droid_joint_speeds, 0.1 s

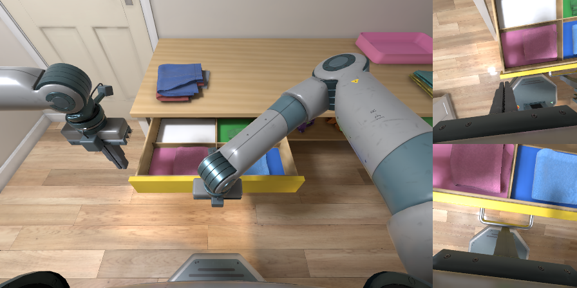R joints 86 9 -117 131 62 -76 128, 365 -1 681, 12 0 -99, 0 -100 0, 0. L joints 102 59 -107 137 89 -81 77, 422 275 831, 0 0 -100, 0 -100 0, 2. Torso joints 585. Base. Head 0 52. Camera 129 2 1303, 61 0 -79, 0 -100 0

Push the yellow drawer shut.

[0.06, 0.07, 0.02, -0.11, 0.03, 0.07, -0.18, 1.00, 0.00, 0.00, 0.00, 0.00, 0.00, 0.00, 0.00, 0.95, 0.000, 0.000, 0.000, 0.00, 0.00, 0.00]
